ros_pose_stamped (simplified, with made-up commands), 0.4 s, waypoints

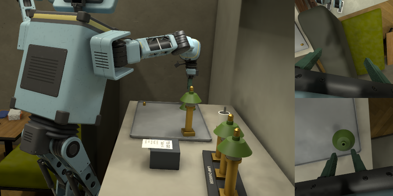R 641 -330 953, 0 0 -100, 87 50 0, 36. L 353 249 1213, 0 0 -100, 0 100 0, 110. Base. Camera -955 -1035 1382, 81 51 -28, 54 -84 4
right_pose: {position: {x: 0.6408, y: -0.3297, z: 0.9535}, orientation: {x: 0.499, y: 0.866, z: 0.000, w: 0.001}}
right_gripper: {position: 0.0363}
left_pose: {position: {x: 0.3532, y: 0.2491, z: 1.2129}, orientation: {x: 0.000, y: 1.000, z: 0.000, w: 0.000}}
left_gripper: {position: 0.1100}
base: {forward: 0.0000, left: 0.0000, turn_left: 0.000}

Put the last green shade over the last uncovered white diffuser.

right_pose: {position: {x: 0.6405, y: -0.3293, z: 0.9228}, orientation: {x: 0.500, y: 0.866, z: 0.000, w: 0.000}}
right_gripper: {position: 0.0370}
left_pose: {position: {x: 0.3535, y: 0.2490, z: 1.2125}, orientation: {x: 0.000, y: 1.000, z: 0.000, w: 0.000}}
